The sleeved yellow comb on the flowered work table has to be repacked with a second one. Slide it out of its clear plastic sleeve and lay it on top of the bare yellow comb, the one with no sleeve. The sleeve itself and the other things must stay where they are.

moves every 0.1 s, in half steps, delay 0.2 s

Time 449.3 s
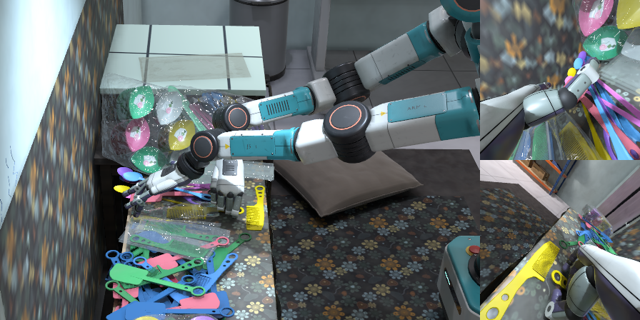C533 R498777631499600500499500400018t517522604i517574604m506536587r492532578l482532570e565725694 L457774628496600497600503491066t614458549i527360592m504394623r487394620l462379581e555703598

Rt500503500i500496500
Ri500496500
Rt500502500i500496500
Rt500502500i500496500
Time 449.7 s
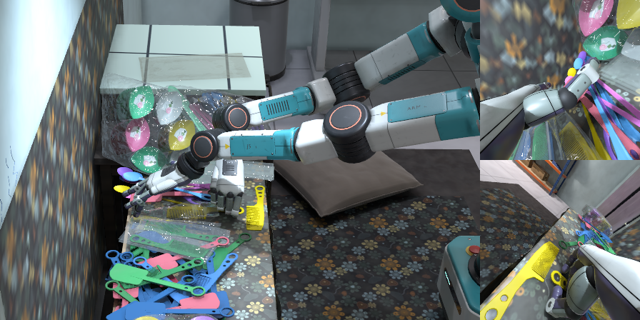C533 R498777630499600499499499400011t517527604i517570605m506536587r492532578l482532570e565725693 L457774628496600497600503491066t614458549i527360592m504394623r487394620l462379581e555703598

Rt500502500i500496500
Rt500502500i500496500
Rt500502500i500496500
Rt500503500i500499501
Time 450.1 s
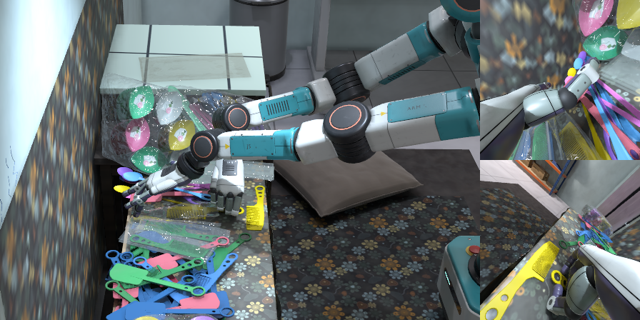C533 R498777631499600499499499400006t517530604i518566604m506536587r492532578l482532570e565726693 L457774628496600497600503491066t614458549i527360592m504394623r487394620l462379581e555703598

R498508502t501500499i500499500m500500499
R498506502t501502498i501497499m500499497r500499497l501500498
Rm500499496r500499496l501499497
Rt500504499i500496499m500498496r500499496l501499496
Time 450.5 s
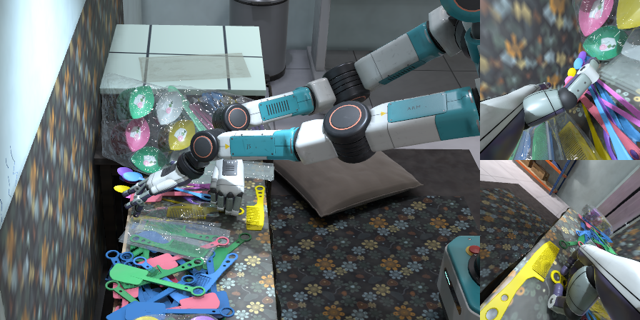C533 R498777631499600500499500400004t517531604i518564604m506536587r492532578l482532570e565725694 L457774628496600497600503491066t614458549i527360592m504394623r487394620l462379581e555703598

Ri500496499m500499496r500499496
Rr500499496l501500498
Rt501504499i501496499m500500497l501500498
Rt501505498i501495498m500499497r500500497l501500498
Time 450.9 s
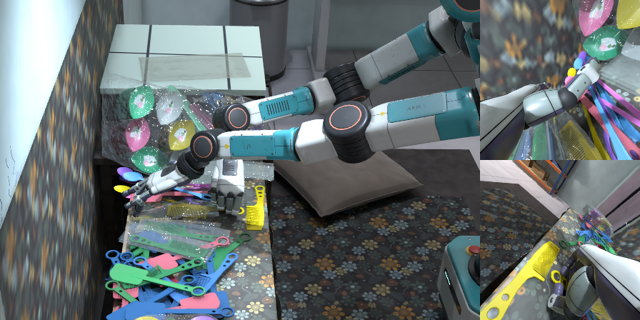C533 R499777631500600500499500400002t517532604i518562604m506534582r492531574l482531566e565725694 L457774628496600497600503491066t614458549i527360592m504394623r487394620l462379581e555703598

R498506500t501506497i501494498m500499497r500500496l501500498
R498502500t501507497i501493497m500499497l501500498
R498498500t501507497m500499497r499499496l501500498
R498494502500496500500t501507497i502491496m500500497r499499496l501500498
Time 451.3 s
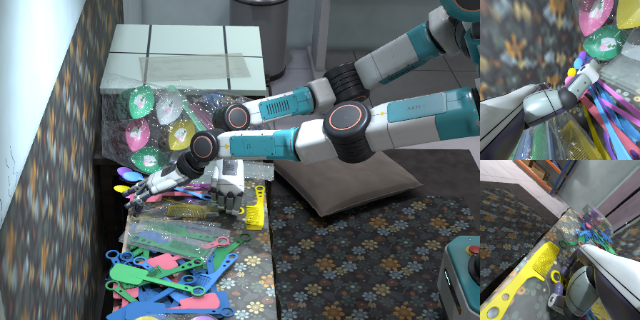C533 R498777631500600500499500400001t517532604i519562604m506534579r492530571l482531564e565725694 L457774628496600497600503491066t614458549i527360592m504394623r487394620l462379581e555703598

R501490504500492500500t501508497i502490495m500500496r500500496l501500498
R509492506500490500500t501504498i501493496m501499496r500500496l501500497
R518498509500490498500t500503499i500494496
R528500507500494498500m500500498
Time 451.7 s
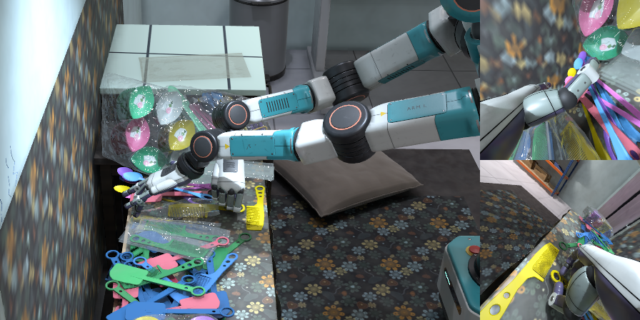C533 R499776631499600500501500400000t518534603i519562605m506533575r492529568l482531561e564725695 L457774628496600497600503491066t614458549i527360592m504394623r487394620l462379581e555703598

R532498506500496500500r499500498
R540500506t501503499i502492495m500500499
R540498504t501505499i502491495m500500499l501500499
R527502503t501503499i501492495
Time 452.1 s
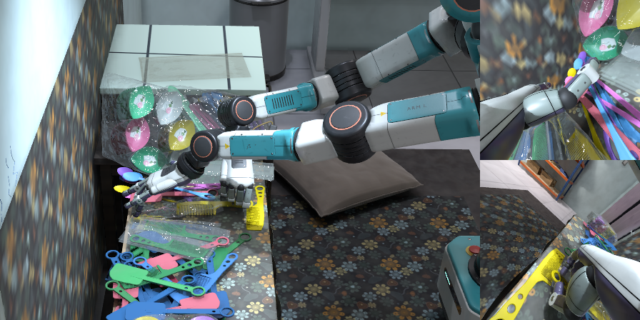C533 R505773633499600500507500400000t517534603i518563605m507533571r492529565l482531558e567727699 L457774628496600497600503491065t614458549i527360592m504396623r487394620l462379581e555703598

Rt501505498i501491495m500500499
Rt501504499i501493496
Rt501503499r500500499
Rm500500501l501500501 L496512501
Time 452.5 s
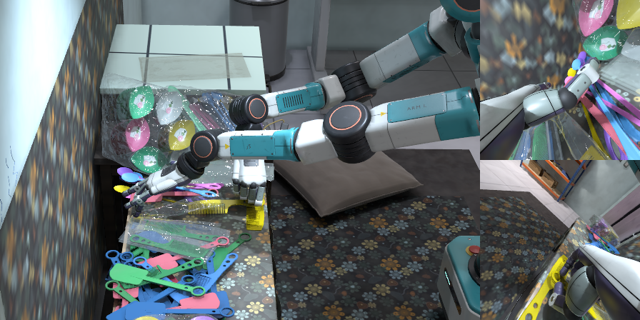C533 R511773634499600500507500400000t517533604i518562605m507533570r492529564l482531557e571729704 L457774628496600497600503491065t614458549i527360592m505395623r487394620l462379581e555703598

hold
hold
R496504499
hold
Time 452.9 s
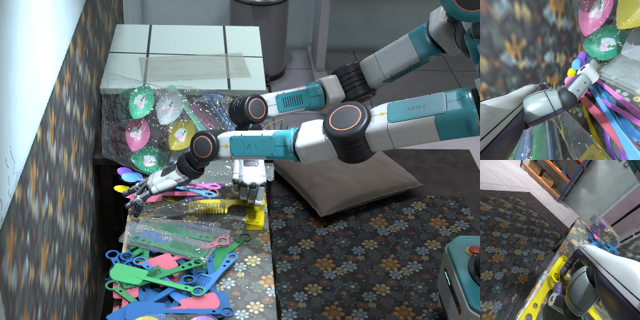C533 R510773634500600500507500400000t518533604i518562605m507533571r492529564l482531557e571729703 L457774628497600497600503491065t614458549i527360592m504394623r487394620l462379581e555703598

hold
hold
R512502500
R527498501
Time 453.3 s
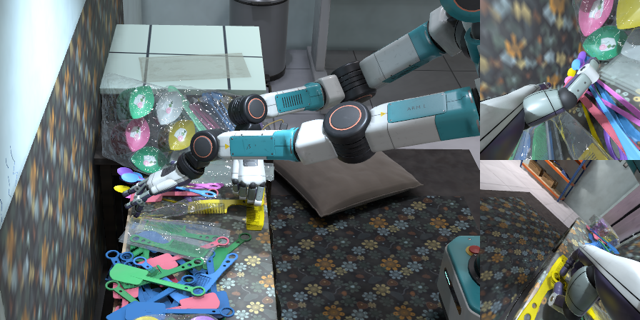C533 R510773634499600500507500400000t518533604i518562605m507533571r492529564l482531557e570729703 L457774628497600497600503491066t614458549i527360592m504394623r487394620l462379581e555703598

R539496500
R545496499
R548496496
R551496498i502492495
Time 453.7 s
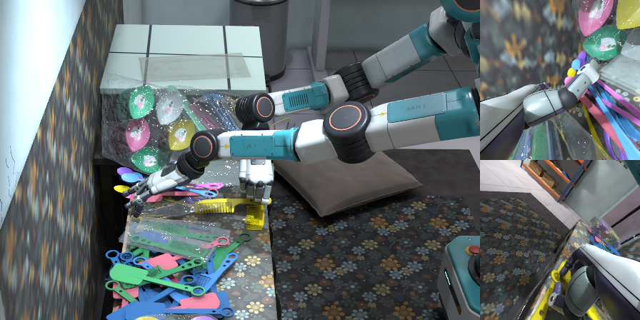C533 R516771634499600500507500400000t518533604i518562605m507533571r492529564l482531557e573731707 L457774628497600497600503491066t614458549i527360592m504394623r487394620l462379581e555703598

R550496496t500505498i502491495m500500499
R548496496t500506498i502490494l501500500
R542496496t500507497
R532498498e512500520
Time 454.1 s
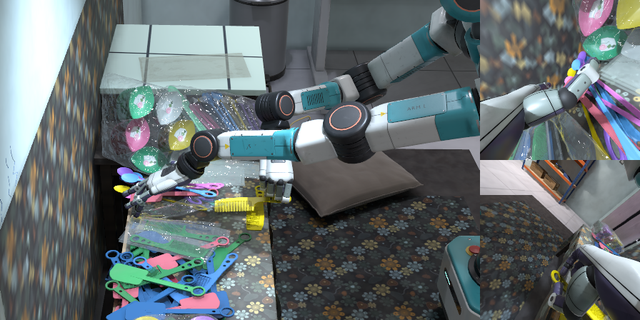C533 R526770634499600500507500400000t518533604i518562605m507533571r492529564l482531557e579734712 L457774628497600497600503491066t614458549i527360592m504394623r487394620l462379581e555703598

R520500498t501505498i502492495
Rt500503499i501494496
hold
Rm500500501l501500501
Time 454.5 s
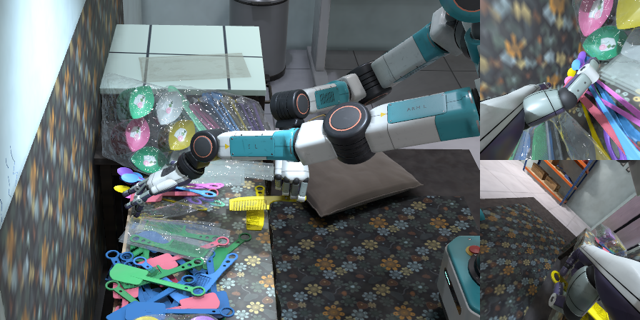C533 R535768633499600500507500400000t517533604i518562605m507533570r492529564l483531557e583734716 L457774628497600497600503491066t614458549i527360592m504394623r487394620l462379581e555703598

R498504498500502498500
R496506493498514500500
R495508485497528505500
R495508483497534507500
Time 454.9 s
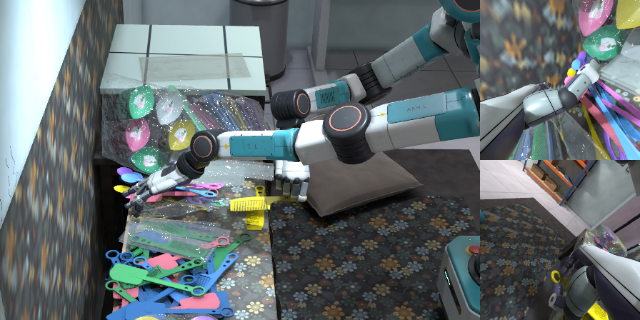C533 R535768633500600500507500400000t517533604i518562605m507532571r492529564l483530557e583734716 L457774628497600497600503491066t614458549i527360592m504394623r487394620l462379581e555703598

R493506483497534505500
R490506482495534505500
R490506482495536507500
R491508484497536507500t501504498i502493496
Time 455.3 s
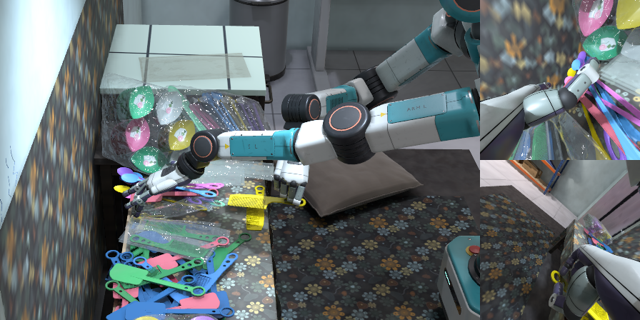C533 R534769629496600498483497401000t517533604i518562604m507532571r492529564l483530557e587738715 L457774628497600497600503491066t614458549i527360592m504394623r487394620l462379581e555703598

R488506482497534505500t501505498i502492495
R486508482497534505500t501503499i501493497
R485508485497534507500i501494496
R483506487497534507500t500505498i501493496
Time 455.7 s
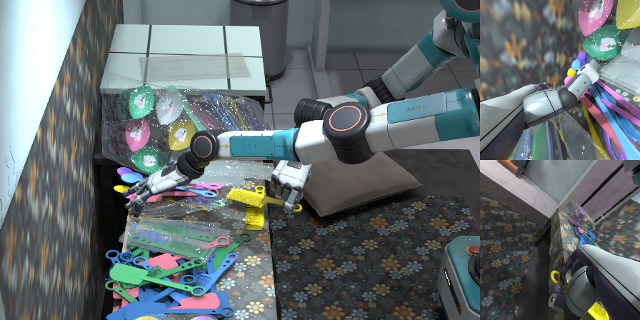C533 R531769625491600497457493410000t517533604i519562604m507532571r492529564l483530557e592743711 L457774628497600497600503491066t614458549i527360592m504394623r487394620l462379581e555703598

R483506485495536505500t500504498
R483508485495536505500t500506498i501492496m500500499
R481508485497534507500t501507497i502491495
R479508488497534507500t501506498i502492496l501500500
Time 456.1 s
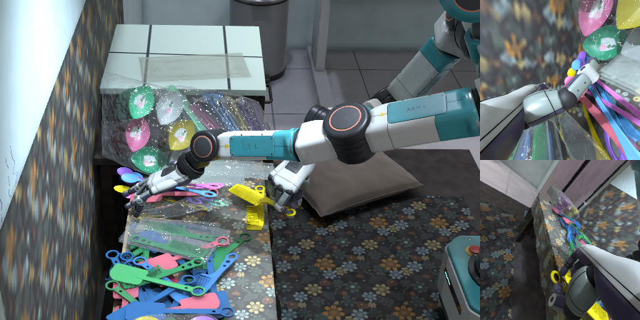C533 R528770622486599497435488425000t517532605i519562604m507532571r492529564l483530557e597748704 L457774628497600497600503491066t614458549i527360592m504394623r487394620l462379581e555703598

R480508490497534505500t501507497i502492495
R478508490497534505500t501508496i501491494e509510464
R478508490497536507500t501509496i501490494e496502472
R476508493497536507500t501508496i501491494e491500477
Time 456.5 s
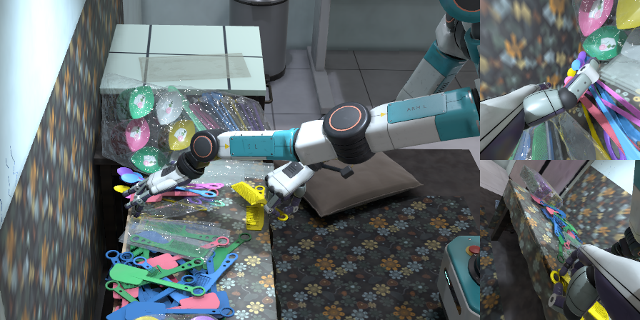C533 R524771620482598498420484442000t517532605i519562605m507533570r492529564l483530557e602752694 L457774628497600497600503491066t614458549i527360592m504394623r487394620l462379581e555703598

R476508493497534507500t501507497i502492495e487498476 Lm500501500
R475510495497534505500t501504498i501494496e485496476
R475508495497534505500e484494473
R475510497497534507500m500500501l501501501e491498465
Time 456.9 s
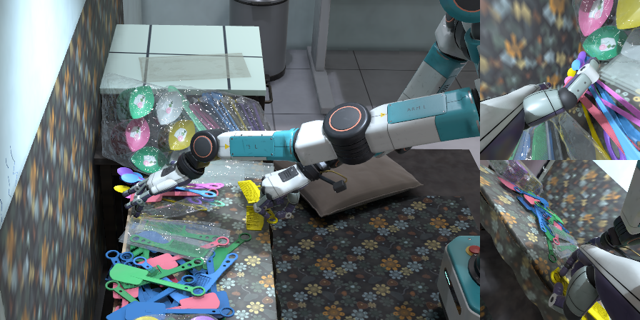C533 R518772618477597501407478470000t517533605i518562604m507532570r492529564l483530557e600752688 L457774628497600497600503491066t614458549i527360592m504394623r487394620l462379581e555703598

R475508497497532507500i501494497e498500460
R485506499498520502500
hold
Rm500500499l501500500
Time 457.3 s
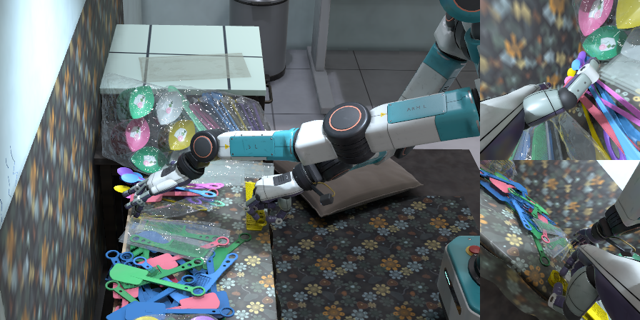C533 R514773617474596504404474492000t518532605i518562604m507532570r492529564l483531557e598751681 L457774628497600497600503491066t614458549i527360592m504394622r487394620l462379581e555703598

Ri501493496
R498506498
R500514498502498500500
R502520500504498501500
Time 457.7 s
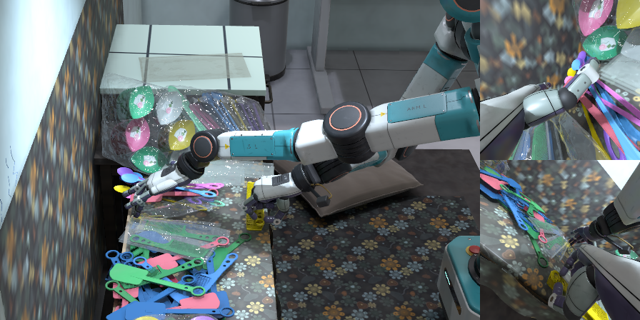C533 R513773617474596505404474498000t518532604i518562604m507532570r492529564l483531557e598751679 L457774628497600497600503491066t614458549i527360592m504394622r487394620l462379581e555703598

R502520500504498499500
R500516500
R498510500
R498508500
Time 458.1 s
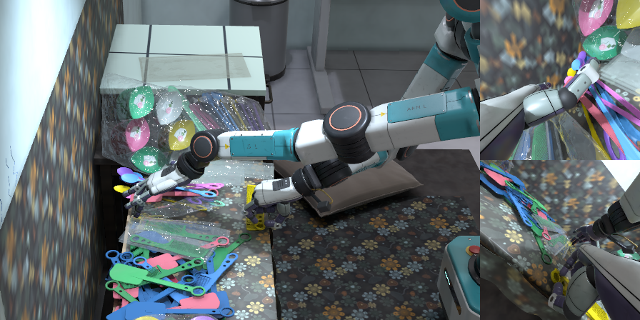C533 R513776617474596507404474496000t518532604i518562604m507532570r492529564l483531557e599751680 L457774628497600497600503491066t614458549i527360592m504394622r487394620l462379581e555703598

hold
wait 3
Rt500502499i501497498
Rt501500500i500499500r500501500l499500500
Rt500499500i500501500r500500501l500500501
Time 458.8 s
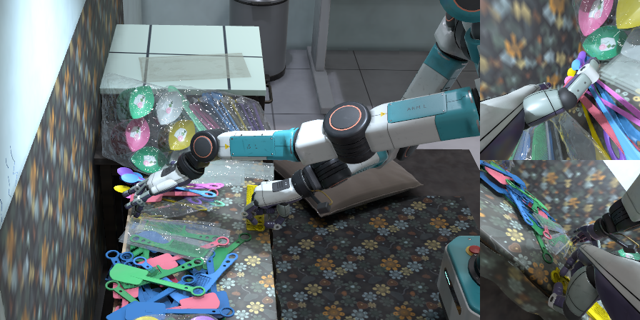C533 R513776617474596507404474496000t518533604i518562604m507532570r492529564l483531557e599752680 L457774628497600497600503491066t614458549i527360592m504394622r487394620l462379581e555703598

Rr500499500l501500500
Rt500498500i500501500r500499500l501500500
Rt500498500i500502500r500500499
Rt499494501i499505501m500500501r500501500l500500501
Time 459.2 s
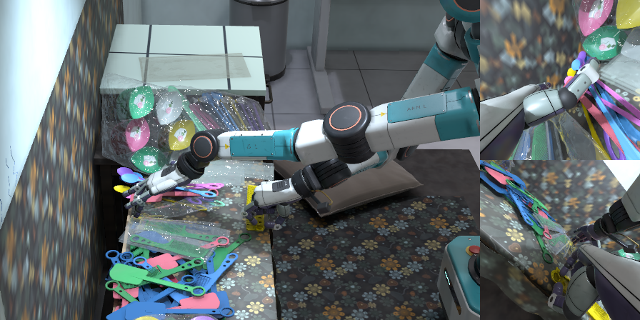C533 R513776617474596507404474496001t518532604i518563605m507532570r492529565l482531557e599752680 L457774628497600497600503491066t614458549i527360592m504394622r487394620l462379581e555703598

Rt498490501i499508500m500501508r500500504l500500502
Rt498486502i498510500m500501511r499501509l500501509
Rt498484503i499511500m499502511l500500506
Rt498482504i498511505m499503508r499502508l500501509
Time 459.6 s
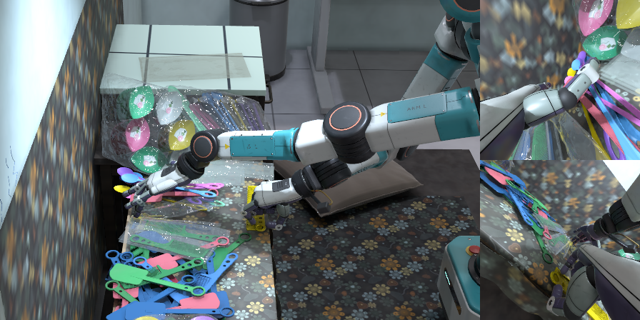C533 R513776617474596507404474496008t517527604i518568605m507532572r492529565l482531558e599752680 L457774628497600497600503491066t614458549i527360592m504394622r487394620l462379581e555703598

Rt498480508i498511510m499503506l500501506
Rt500491511i499511513m500502504l500501506
Rt502499510i500508511r500501502l500501502
Rt501504506l500501502
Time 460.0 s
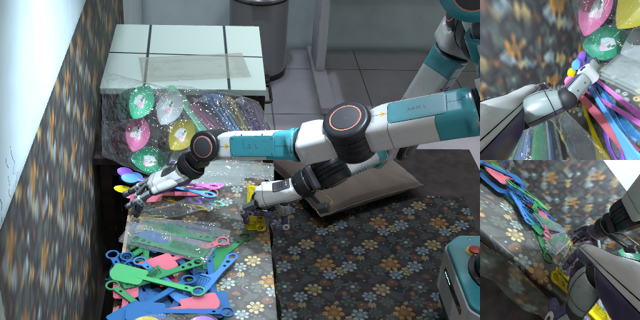C533 R513776617474596507404474496038t514506610i515582610m506536584r491531576l482531567e599752680 L457774628497600497600503491066t614458549i527360592m504394622r487394620l462379581e555703598

hold
Rt500501502
Rt500499501
hold
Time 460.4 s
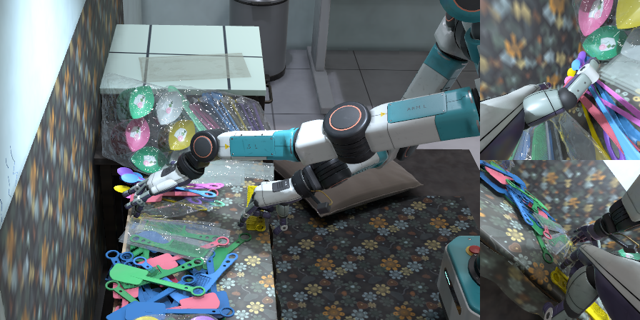C533 R513776617474596507404474496043t515506620i515590621m506536586r491532578l482532570e599752680 L457774628497600497600503491066t614458549i527360592m504394622r487394620l462379581e555703598

hold
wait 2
R498500500
R500490500
R500476500
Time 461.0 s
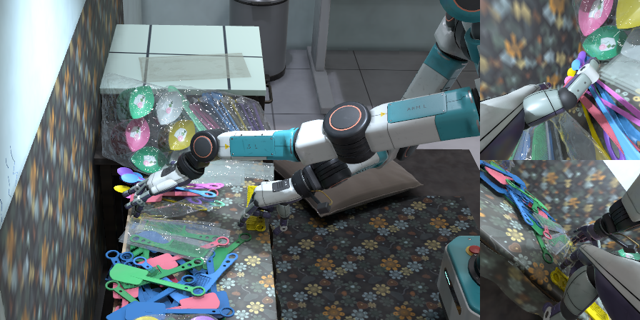C533 R513776617474596507404474496043t515505621i515590621m506536586r491532578l482532570e599752680 L457774628497600497600503491066t614458549i527360592m504394622r487394620l462379581e555703598

R502464500500500500500
R512458508500500498500
R524458526499500494500e497500525
R531458543498500490500e488494551
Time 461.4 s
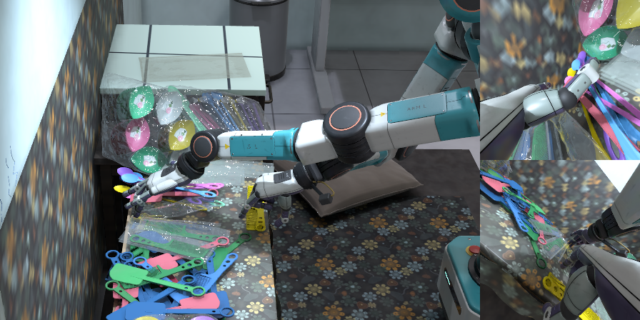C533 R513770617473596507404473496043t515505621i515590621m506536586r491532578l482532570e598751679 L457774628497600497600503491066t614458549i527360592m504394622r487394620l462379581e555703598

R535458550498500490500e488492553
R534458556498500488500e499496547
R533456565498500488500e504498542
R531456571498500488500e507496544 L494506499
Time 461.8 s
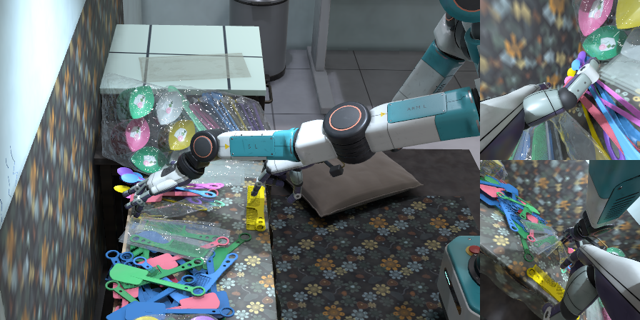C533 R521759627479598505402479496043t515505621i515590621m506536586r491532578l482532570e597750688 L457774628497600497600503491066t614458549i527360592m504394622r487394620l462379581e555703598

R529458576498500488500e505494546 L494498499
R528458580498500488500e504490548 L496484501
R527458582500500490500 L502474502
R523460583500500490500 L517472503498500498500
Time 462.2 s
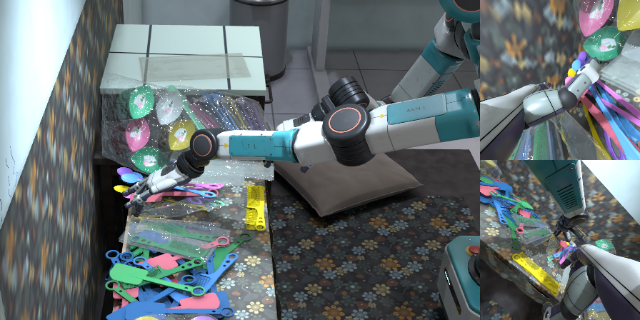C533 R528748643487599503401487496043t515505621i515590621m506536586r491532578l482532570e598750698 L458773628497600496600502491065t614458549i527360592m504395623r487394620l462379581e555703596

R520466582498500490500 L541478502496502499500e496498409
R518470580498502490500 L560486506492500500500e502500408
R516470580498502490500 L575492505492500500500e507504421
R512472579498500492500 L577502509492500500500
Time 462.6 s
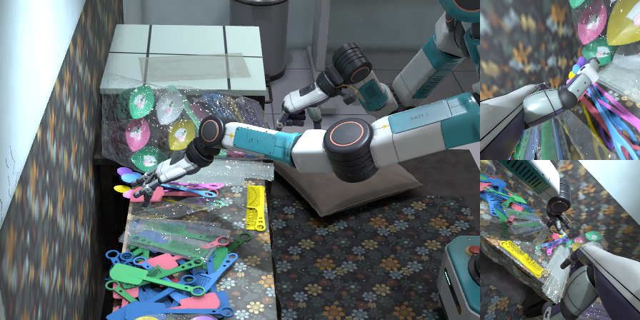C533 R534739661494600501400494497043t515505621i515590621m506536586r491532578l482532570e600747709 L464766628497600494600502491065t614458549i527360592m504395623r487394620l462379581e554704582

R513472573501500494500e506472560 L573504508492500500500
R509484557501500494500e502466563 L559510509493500497500
R502492530e500478539 L527508505
hold
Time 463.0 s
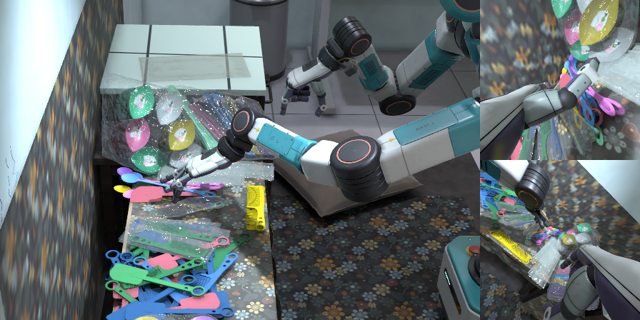C533 R537733676498600500400498497043t515505621i515590621m506536586r491532578l482532570e602743720 L479765630496599488600503491065t614458549i527360592m504395623r487394620l462379581e556706569

L498506500
hold
L500510502
L505530503
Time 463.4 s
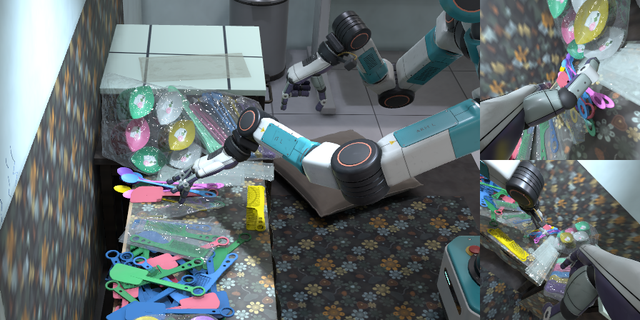C533 R538731680500600500400500497043t515505621i515590621m506536586r491532578l482532570e602740725 L483766630497599487600502491065t614458549i527360592m504395623r487394620l462379581e556707567

L509542504
L507538503
L502526502
L500520500
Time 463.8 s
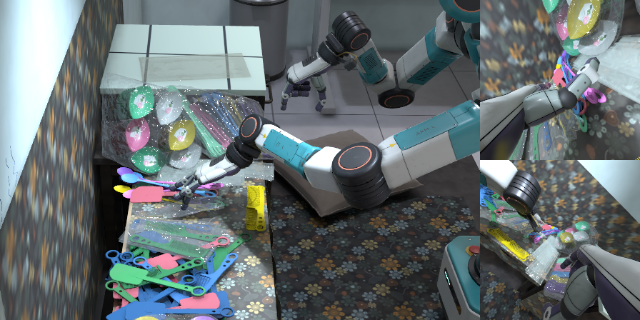C533 R538731679500600500400500497043t515505621i515590621m506536586r491532578l482532570e602740725 L485771631498599486600501491065t614458549i527360592m504395623r487394620l462379581e557709568

L498516498
L495510497
L494508491
L490508482
